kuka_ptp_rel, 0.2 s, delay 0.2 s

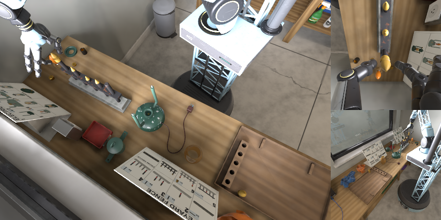R joints 34 47 -13 78 15 55 -64, 666 -524 259, 5 2 -100, 97 22 5, 47, tips 0 -36 176, 30 122 159, 0 34 178, -30 121 159. Torso joints 604. Base. Camera 681 312 974, -22 -28 -93, -68 73 -6

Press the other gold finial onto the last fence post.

PTP_REL {A1 -0.03, A2 -0.97, A3 -0.11, A4 -0.62, A5 -0.36, A6 1.56, A7 0.32}
GRIP(45.8)
